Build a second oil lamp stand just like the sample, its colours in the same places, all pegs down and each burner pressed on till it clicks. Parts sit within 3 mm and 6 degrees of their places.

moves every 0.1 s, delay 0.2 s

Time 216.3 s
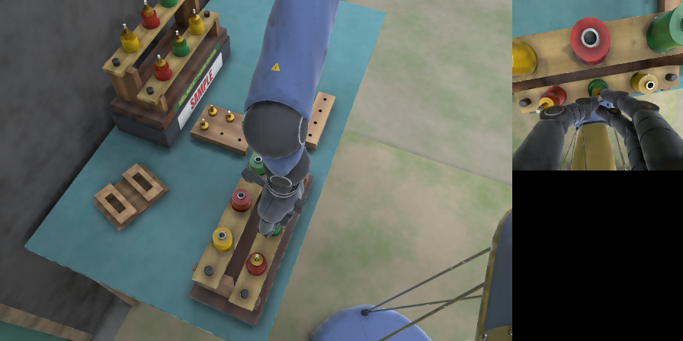C560 R515694331501600504557497582000t500492676i515514679m485506677e533555419

Rt500509497i500490497m500498499
Rt500507497i500492497
Rt500502499i500497499m500499500
Rt500499500i500501500m500501501
Rt500497500i500502500m500503501
Rt500496500i500503500m500504500
Rt500495500i500504500m500506500
Rt500485500i500512500m500513501
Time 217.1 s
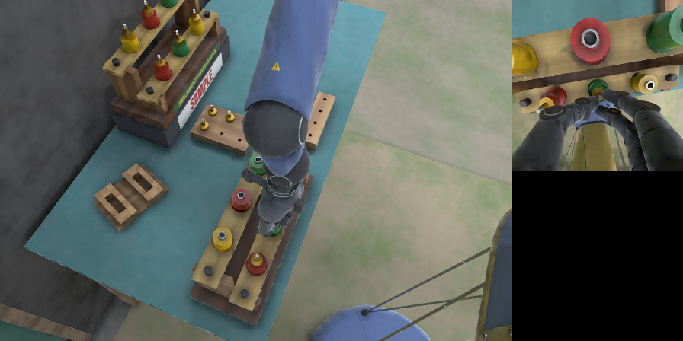C560 R515694331501600504557497582000t500491676i515516679m485507677e533555419

Rt500488500i500508499m500513501
Ri500503499
hold
R501497498i500498500
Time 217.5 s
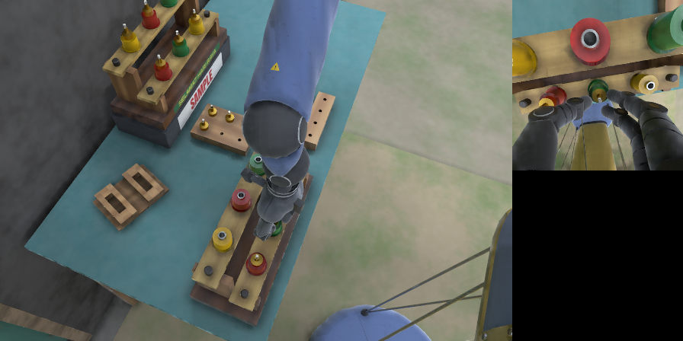C560 R515694331501600504557497582022t500478677i515525678m485519678e533555419

R501491498i500498500
R500483499
R500472502500501500500
R499464508500503500500
